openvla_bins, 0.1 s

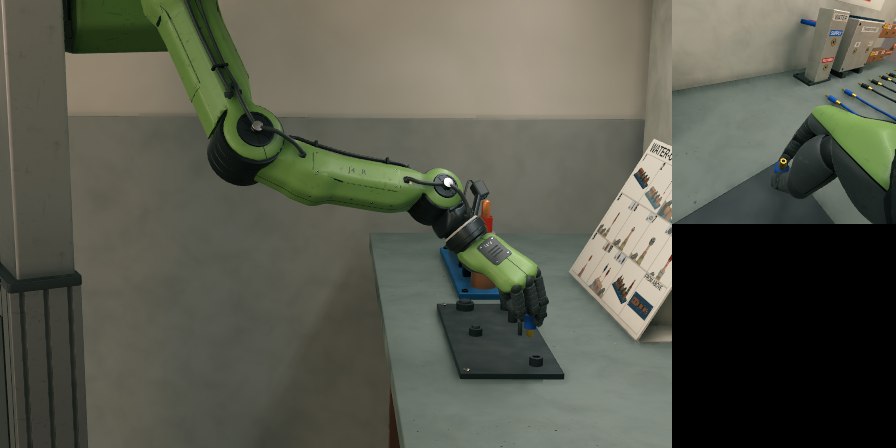R 281 133 1628, 33 83 44, 60 17 -78, 3, tips 15 35 124, 15 61 125, 6 43 68, -10 40 59. Base. Camera 560, 1 -98 -22

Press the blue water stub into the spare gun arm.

118 120 139 128 121 126 0 128 128 128 128 128 128 128 128 128 128 128 128 128 128 128
